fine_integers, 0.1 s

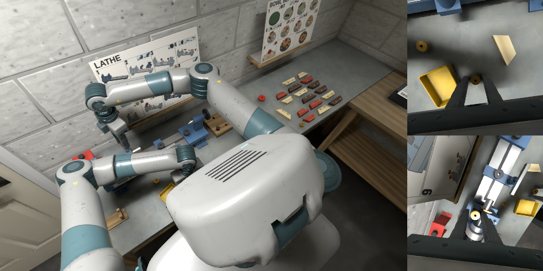R 621 79 199, 0 0 -100, -96 -26 0, 33. L 380 -80 21, 0 0 -100, 0 -100 0, 39. Base. Camera 49 83 926, 47 -34 -82, -57 -82 1
62127,7916,19862,-24976,19047,-44,3267,37973,-7952,2097,31383,-32,-39,3902,0,0,0

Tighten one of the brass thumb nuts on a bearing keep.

62056,7892,19862,-24969,19042,-55,2767,37972,-7936,2100,31383,-32,-38,3902,1,3,-2
